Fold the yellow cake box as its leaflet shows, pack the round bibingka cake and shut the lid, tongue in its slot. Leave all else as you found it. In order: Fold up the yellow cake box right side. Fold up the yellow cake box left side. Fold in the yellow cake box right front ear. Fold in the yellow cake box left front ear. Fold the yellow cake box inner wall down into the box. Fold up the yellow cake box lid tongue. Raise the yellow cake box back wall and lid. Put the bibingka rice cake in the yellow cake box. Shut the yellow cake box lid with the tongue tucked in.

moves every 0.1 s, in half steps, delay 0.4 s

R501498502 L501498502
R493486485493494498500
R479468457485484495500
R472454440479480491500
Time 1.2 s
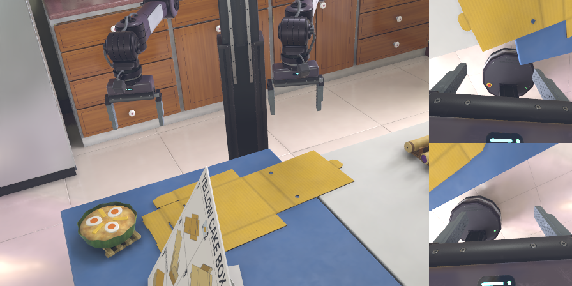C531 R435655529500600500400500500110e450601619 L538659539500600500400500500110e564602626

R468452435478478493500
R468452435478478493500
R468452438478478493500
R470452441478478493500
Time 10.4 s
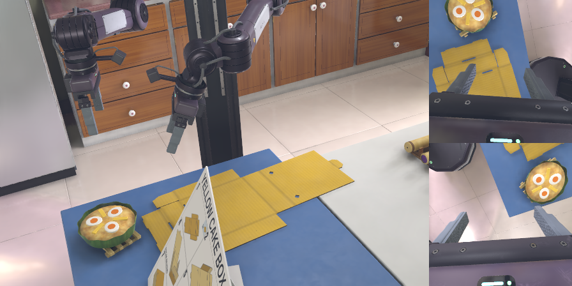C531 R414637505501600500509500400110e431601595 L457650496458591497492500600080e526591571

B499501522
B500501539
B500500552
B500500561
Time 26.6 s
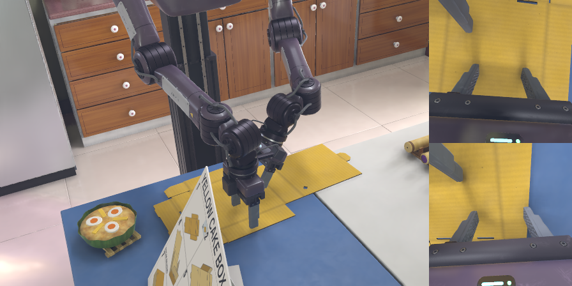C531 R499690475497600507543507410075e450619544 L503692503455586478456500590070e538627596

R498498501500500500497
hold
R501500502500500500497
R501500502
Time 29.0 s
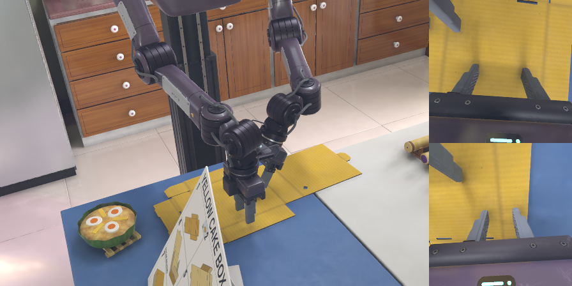C531 R499690474497600507543507410039e450619544 L503692503455586478456500590070e538627596

R500498500500500500540
R500498500500500500540
R498498501500500500540
R500500503500500500540
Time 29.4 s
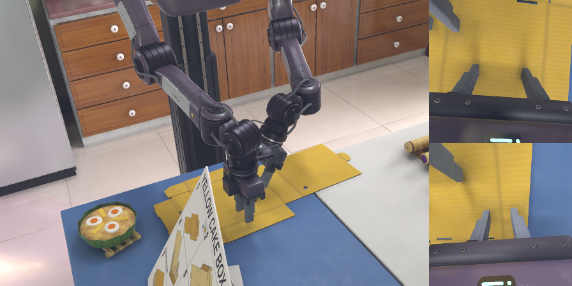C531 R499690475497600507543508410033e450619544 L503692503455586478456500590070e538627596

R500500503500500500540
R500498500500500500540
R500498500500500500540
hold
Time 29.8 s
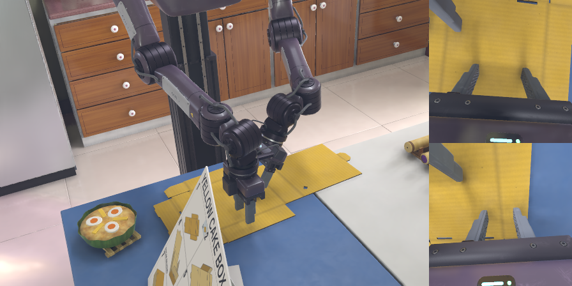C531 R499690474497600507543508410048e450619544 L503692503455586478456500590070e538627596

R500500503
hold
hold
hold
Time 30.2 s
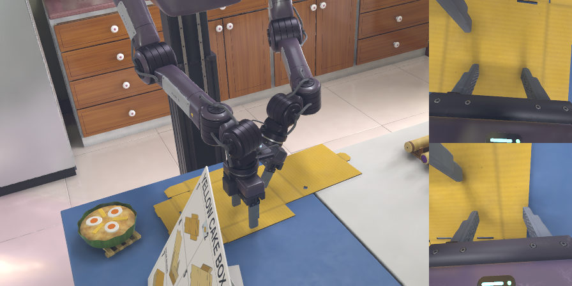C531 R499690474497600507543508410074e450619544 L503692503455586478456500590070e538627596

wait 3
R504504507496500498500
R506510513495500497500 L501510504
R505510512
R501508504
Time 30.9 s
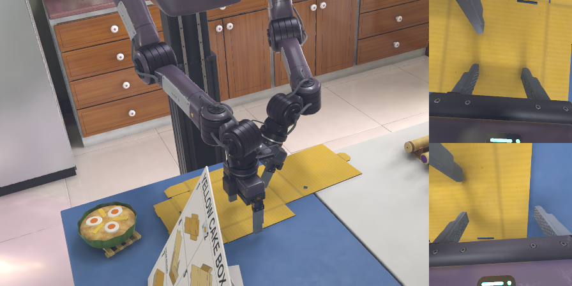C531 R499690474497600507543508410110e450619544 L503692503455586478456500590070e538627596

R500506500 L501512504
R498504501
R500504503
R500504503
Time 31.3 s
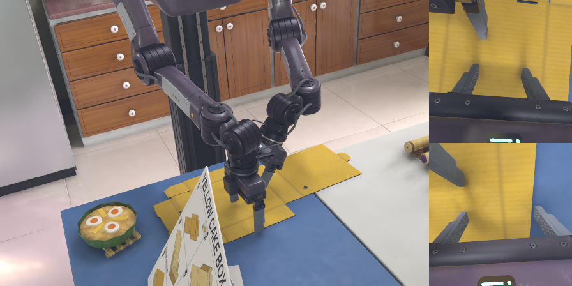C531 R500692476498600505543505410110e449620546 L503692503455586478456500590070e538627596

R500502500
hold
hold
R498502501500502500497
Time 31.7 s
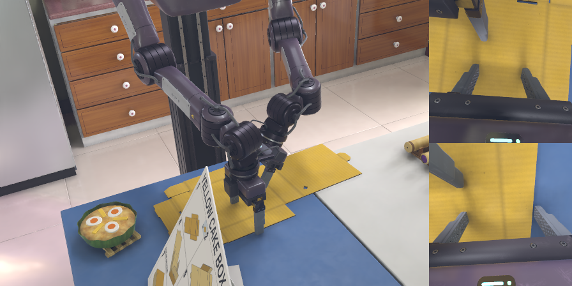C531 R500693476498600505543505410110e450620546 L503692503455586478456500590070e538627596

hold
hold
R498500501501500502508
R498500501501500502497
hold
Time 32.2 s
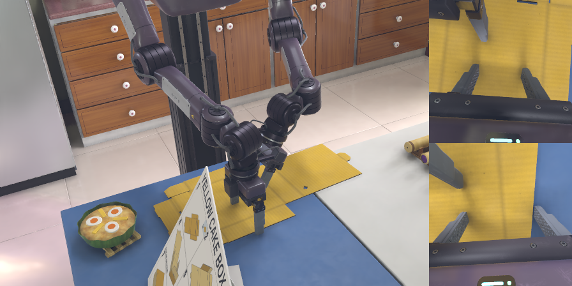C531 R500693476499600504543504410110e449620546 L503692503455586477456500590070e538627596

hold
R498502501500500500508
R500502500500500500508
R498500501501500502497
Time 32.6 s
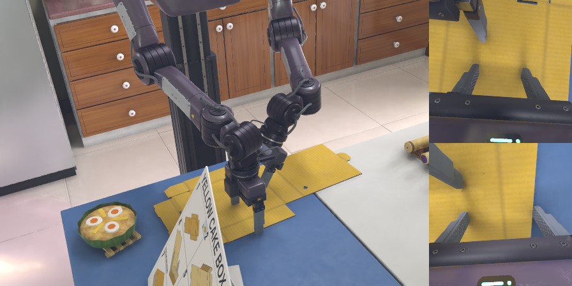C531 R500693476498600504543505410106e449620546 L503692503455586478456500590070e538627596

hold
hold
hold
R498500504502500499497
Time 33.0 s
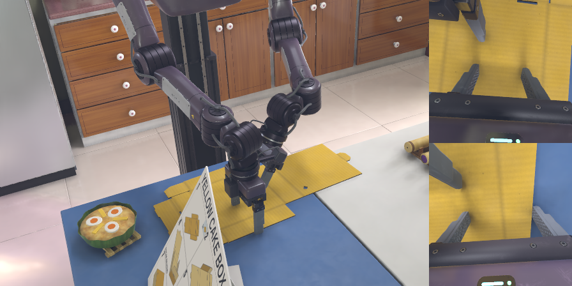C531 R500693476498600504543504410103e449620546 L503692503455586478456500590070e538627596

hold
R498502507501500502497
hold
hold
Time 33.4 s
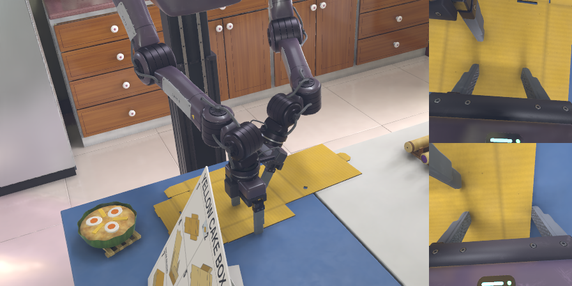C531 R500693476498600504543505410101e450620546 L503692503455586478456500590070e538627596

hold
hold
hold
hold
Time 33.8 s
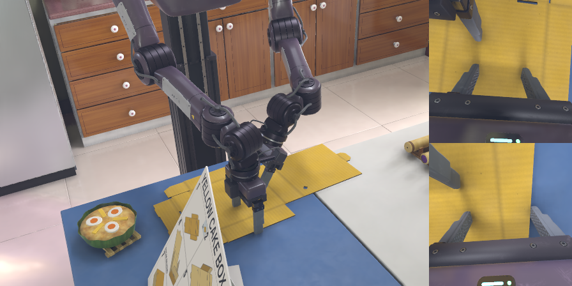C531 R500693475499600504543504410097e450620546 L503692503455586478456500590070e538627596

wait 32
R498498507
hold
R498496507503500500497
R495494507503500500508
R497492508
R497492508
R497492508
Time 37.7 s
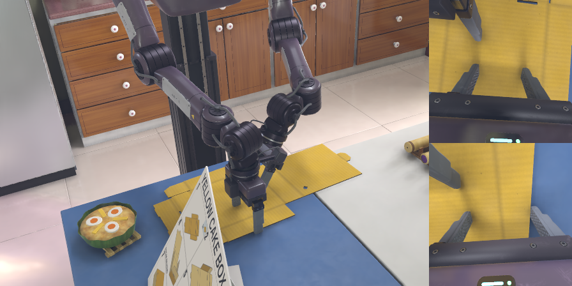C531 R500693476498600504543504410097e449620546 L503692503455586478456500590070e538627596

R498490504500500500497 L501512502
R500488503
R500490503
R500492500500500500496
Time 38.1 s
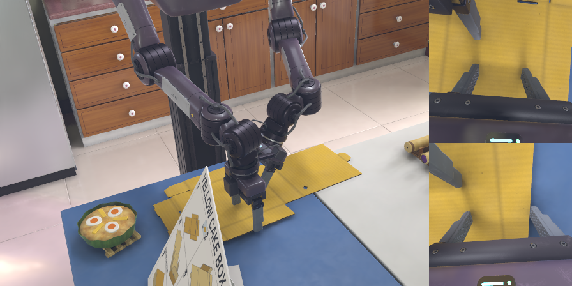C531 R500692476498600505542505410095e449620546 L503692503454586478456500590070e538627596

R498498501500500500508
R500500500500500500497
hold
R500498500
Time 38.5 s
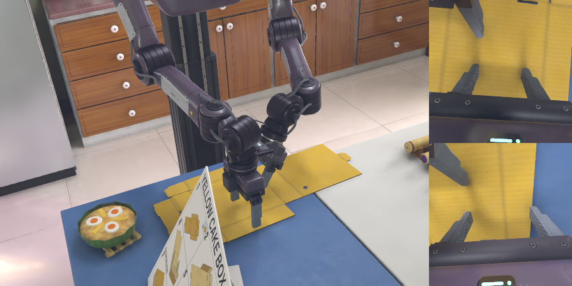C531 R499690477498600505542505410095e449621547 L503692503455586478456500590070e538627596

hold
hold
R500500503500500500497
hold
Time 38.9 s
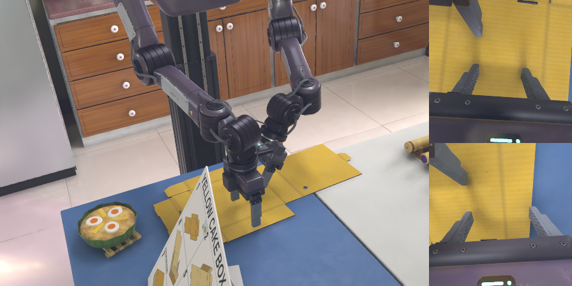C531 R499689477498600505542505410093e449621547 L503692503455586478456500590070e538627596

R500500500500500500497
hold
R500498500500500500497
hold
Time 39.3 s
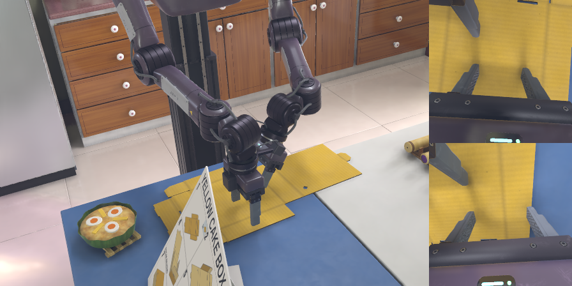C531 R499689477498600505542505410085e449621547 L503692503455586478456500590070e538627596

R498500501500500500497
hold
R500500500500500500497
hold
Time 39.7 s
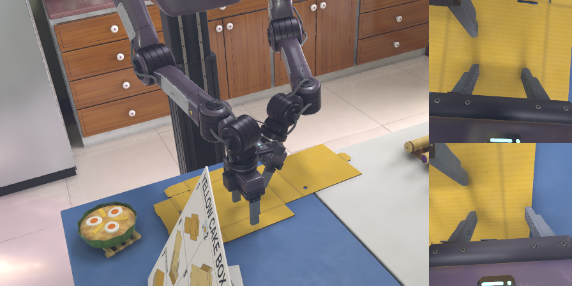C531 R499689477498600505542505410079e449621547 L503692503455586478456500590070e538627596

R501498502500500500497
hold
R498500501500500500497
hold
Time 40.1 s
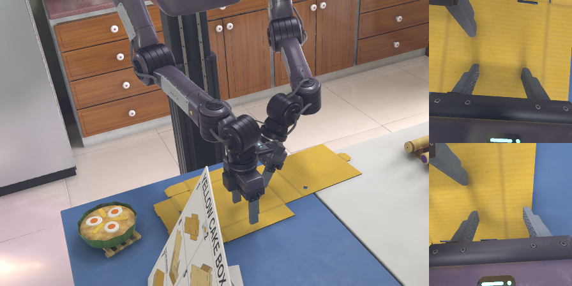C531 R499689477498600505542505410073e449621547 L503692503455586478456500590070e538627596

R498500501500500500497
hold
R500500500500500500540
R500498497500500500540
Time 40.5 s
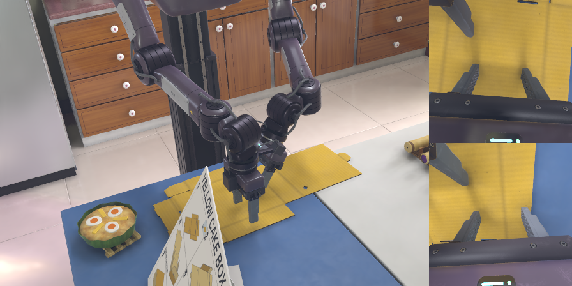C531 R500689477498600505542505410067e449621547 L503692503455586478456500590070e538627596

R502498496500500500540
R503500497500500500540 L501514502
R502500499500500500530
R500500500505500503500
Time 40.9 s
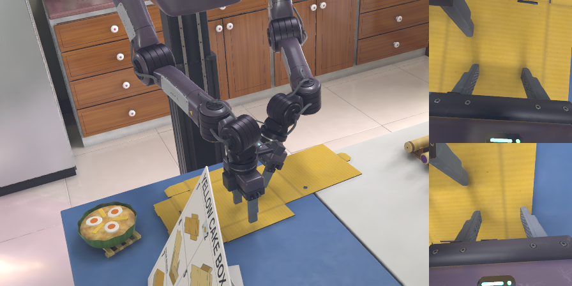C531 R499689477498600505542505410064e449621547 L503692503455586478456500590070e538627596

R499500498512500505500
R500500500517500507500
R500500503514500507500
R498502501508500503500
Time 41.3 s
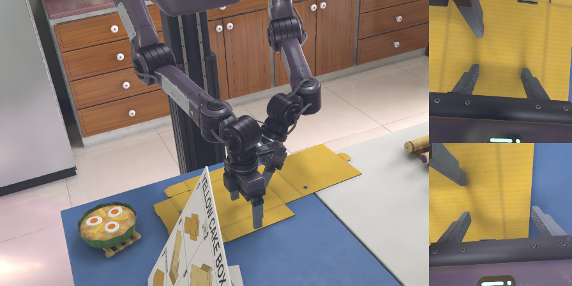C531 R500689476498600505542505410109e449620546 L503692503455586478456500590070e538627596

R497506503
R497508503
R498506501
R500504500
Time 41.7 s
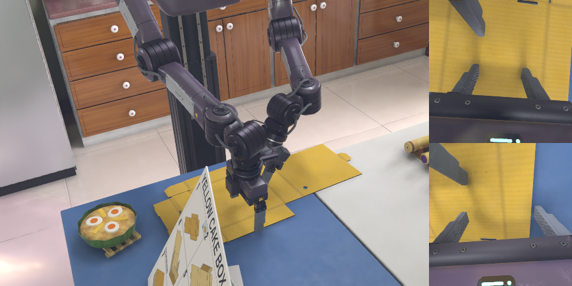C531 R500690476494599515542516411110e454615541 L503692503454586478456500590070e538627596

hold
hold
R498500501500500500497
hold
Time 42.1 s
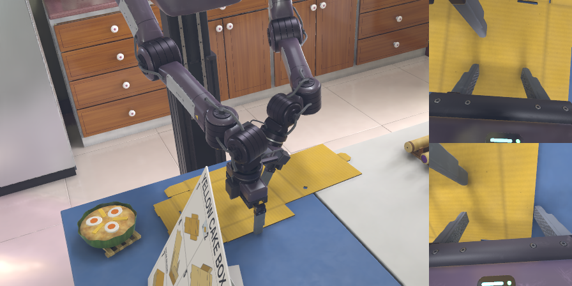C531 R499691477493598516542518411110e454614540 L503692503455586478456500590070e538627596

hold
hold
R500500503501500502497
R500500503
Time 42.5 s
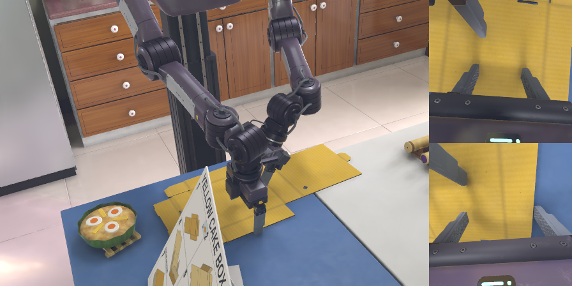C531 R499691477493598516542517411110e454615540 L503692503454586478456500590070e538627596

R498500504500500500497
hold
R497502505501500502497
hold
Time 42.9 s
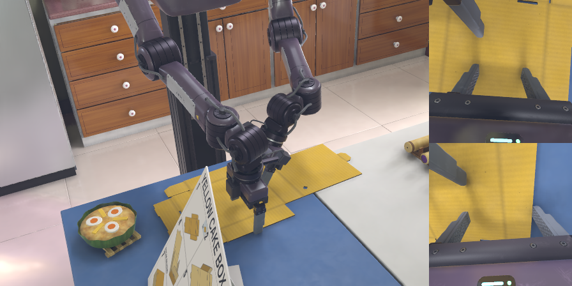C531 R500691476493598516542518411105e454614540 L503692503454586478456500590070e538627596

R498502504501500502497
hold
R498502501503500500497
hold
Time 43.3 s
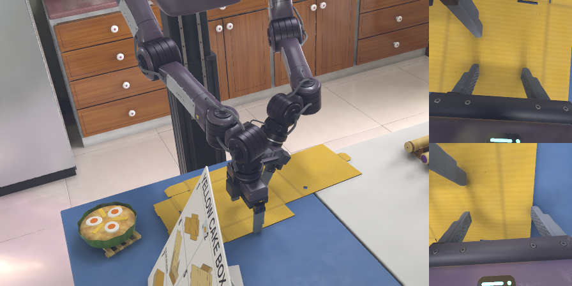C531 R500691476493599515542517411100e454615540 L503692503454586478456500590070e538627596

R498502504500500500497
R498502504500500500500
R498500504501500502497
hold
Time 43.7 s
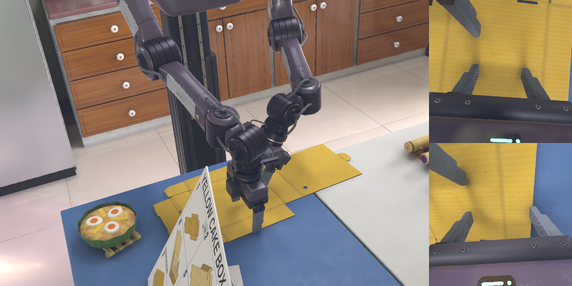C531 R500691476493598516542517411094e454614540 L503692503454586478456500590070e538627596

R498502501503500500497
R498502501
R500500503500500500497
hold
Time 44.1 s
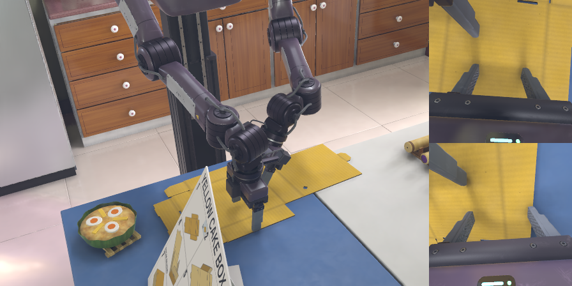C531 R500691476493599515542517411089e454615540 L503692503455586478456500590070e538627596

R497502503501500502497
hold
R498500501502500499497
hold
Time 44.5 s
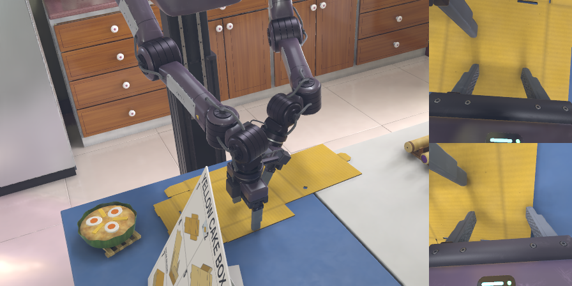C531 R500691476493599516542517411083e454614540 L503692503454586478456500590070e538627596

R498500501500500500497
hold
R500500500501500502497
hold
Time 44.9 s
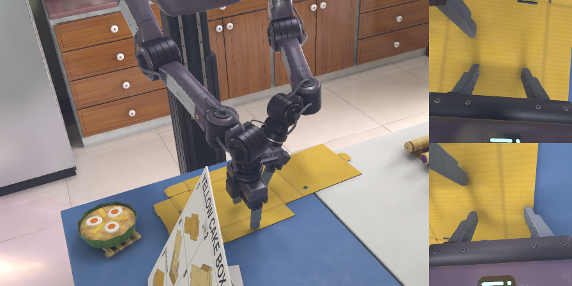C531 R500691477493598516542517411077e454615540 L503692503454586478456500590070e538627596

R500500500500500500497
hold
R498500501500500500497
hold
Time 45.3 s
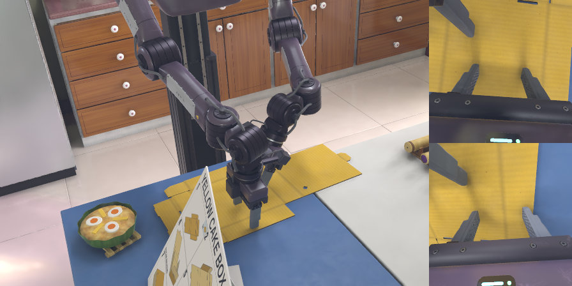C531 R499691477493598516542518411071e454614540 L503692503455586478456500590070e538627596

R498498501500500500497
hold
R500500500500500500497
hold
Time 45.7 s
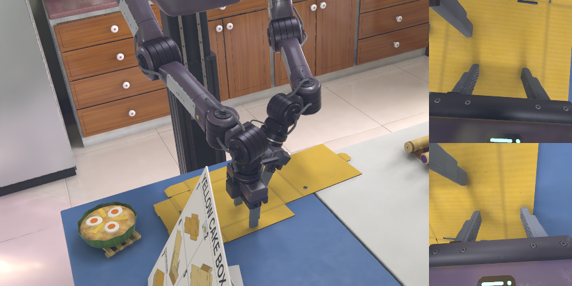C531 R499691477493598516542518411065e454614540 L503692503455586478456500590070e538627596

R500498500500500500497
hold
R500500503500500500497
hold
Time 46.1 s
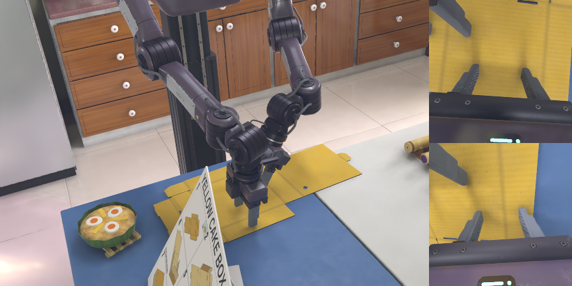C531 R499692477493598516542518411059e454614540 L503692503455586478456500590070e538627596

R500500500500500500497
hold
R500498500500500500497
hold
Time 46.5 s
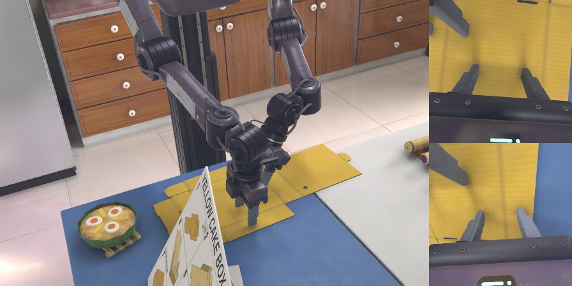C531 R499691477493598516542518411053e454614540 L503692503455586478456500590070e538627596

R498500501500500500497
hold
R498500501500500500497
hold
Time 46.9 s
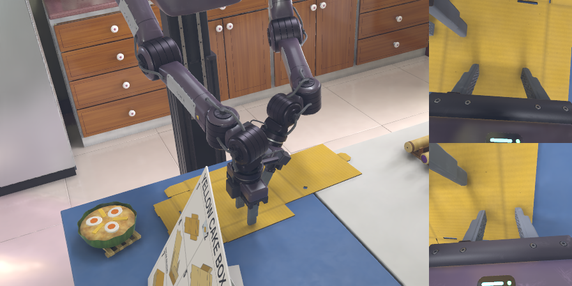C531 R500691476493598516542518411047e454614539 L503692503455586478456500590070e538627596

hold
hold
R500496500
R500494500
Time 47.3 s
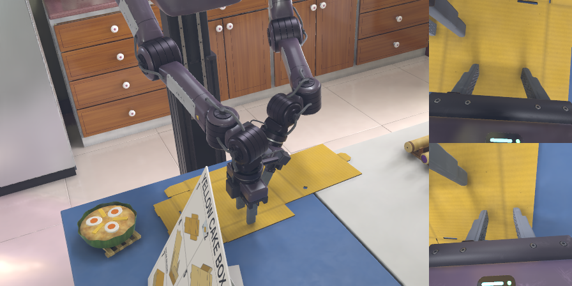C531 R499691477493598516542518411041e454614540 L503692503455586478456500590070e538627596

R501492502500500500503
R500492503
R498492501
R498492501
R498494501500500500503
R498498501500500500497
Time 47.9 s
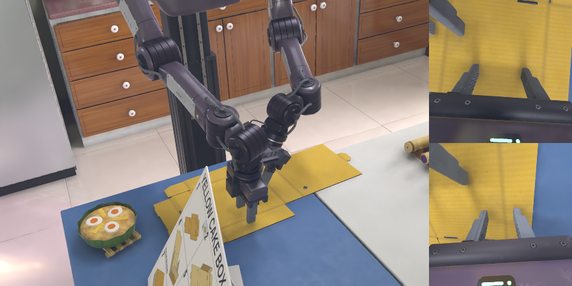C531 R500690477493598516542518411041e454614540 L503692503455586478456500590070e538627596

hold
hold
R500500500500500500507
hold
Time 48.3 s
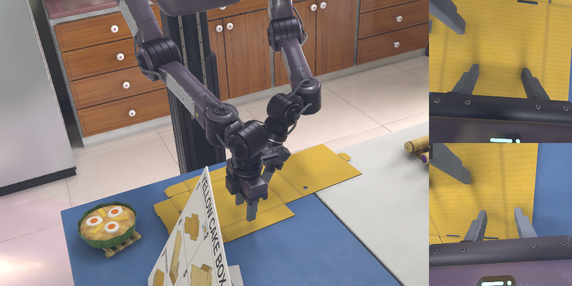C531 R499689477493598516542518411045e454615541 L503692503455586478456500590070e538627596

hold
hold
hold
hold
R496490498503500500515 L501508502
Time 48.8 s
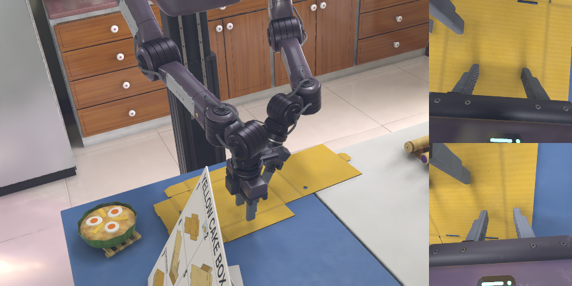C531 R499689477493598516542518411041e454615540 L503692503455586478456500590070e538627596

R492482497504500502533 L501502502
R489478496504500502500 L501494502
R487478498504500502522 L500488503500500500540
R489478499505500503500 L493488504
R489478499505500503521 L484492506499504498500
R489480499505500503500 L482496507
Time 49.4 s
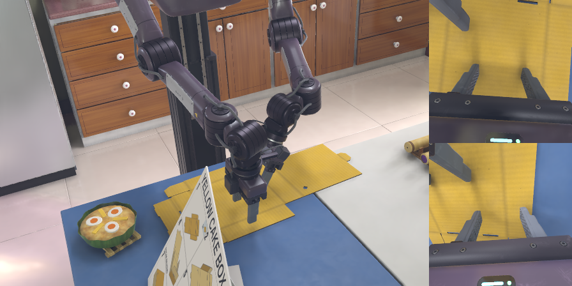C531 R499687476492598518541520411070e454615540 L503692503455586478456500590070e538627596

R490482498504500502500 L487498506
R493488498503500500500 L491500505
L494502502
L496504501
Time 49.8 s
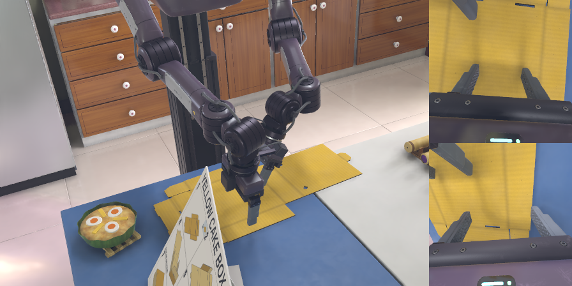C531 R496683475490597522541524412106e454614539 L502691504455587478457500590070e538627597

L498506501
L500508503
L500508503
L500506503
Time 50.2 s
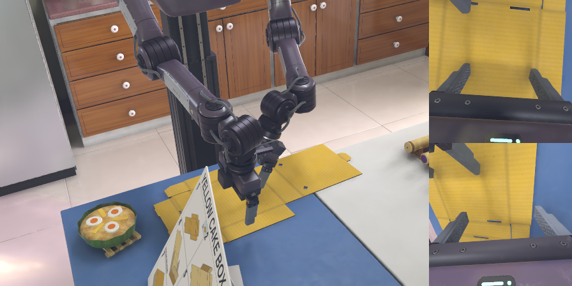C531 R495680474490596524541526413110e454613537 L500691505455587479458500591106e537627597

hold
L500506503500500500500
hold
hold
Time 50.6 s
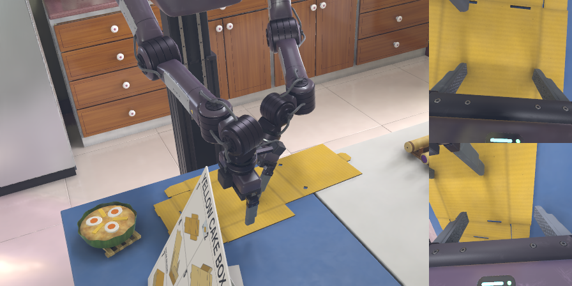C531 R495681474490597524541526413110e454613537 L499692504455587479458500591110e537627597

R497498508 L498506510
R493498514 L493506517
R493498517 L490506525
R492498518 L489506528
R492498518 L490506525
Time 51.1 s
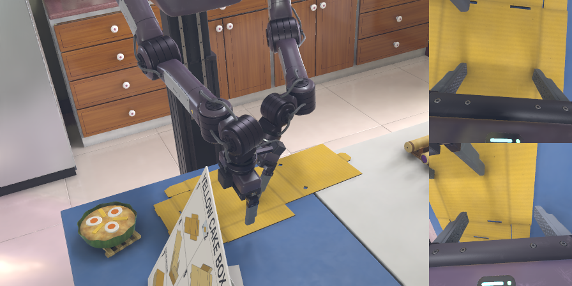C531 R495681474490597524541526413110e454613537 L499692504455586479458500591110e537627597

R493498517 L488506523
R495498515 L490506525
R493498517 L490506525e492504518
R493498517 L491506523
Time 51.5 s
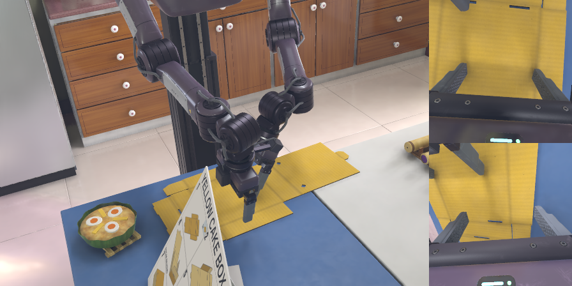C531 R494680477490597524541526413110e453616541 L498692507454586478457500590110e537628600

R493498517 L490506525
R493498517 L490506525
R493500514 L490506522
R495500510 L493506517
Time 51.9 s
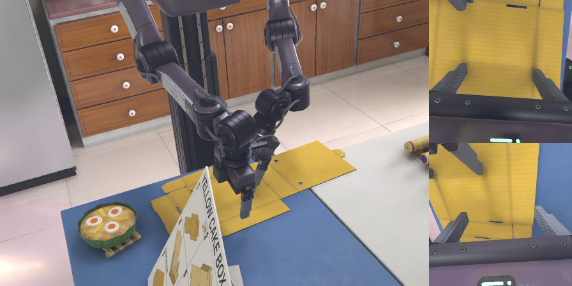C531 R492680480490597524541526413110e452618544 L496692511455586478457500590109e536629604

hold
hold
hold
R498498504503500503500 L495506512
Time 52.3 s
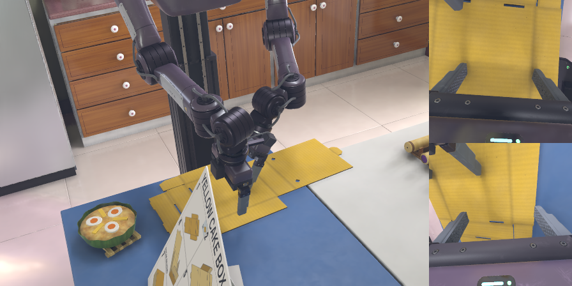C531 R491680483490597524541526413110e451620547 L495692515454586478457500590109e535630608

R497498508505500503500 L491506521
R496498511507502502500 L490506525500502500500
R495498512505502503500 L490506525
R495496510505500503500 L490506525
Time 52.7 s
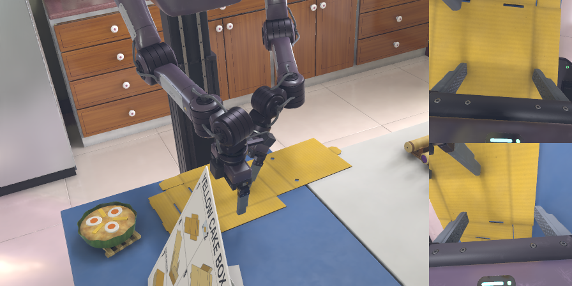C531 R491681483489596524541527413110e450621548 L494692516455586478457500590110e535630608

R495498510507500502500 L488506526502502499500
R495498510507502502500 L487506525
R494498511505502503500 L488506523
R495498510505500503500 L490506525500502500500
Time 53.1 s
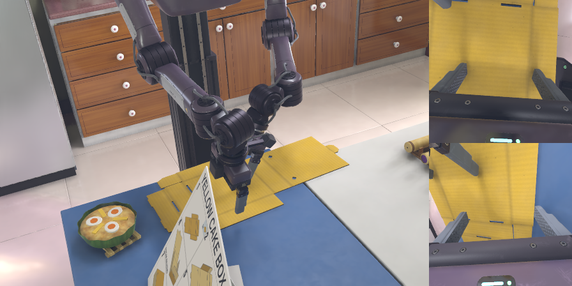C531 R490680485487595529539532414110e451620547 L492692519454586479458500591109e535631611

R496498511505500503500 L490506525
R496496511507502502500 L490506525502502499500
R495498512507502502500 L490506525
R495498510505500503500 L488506526502502499500
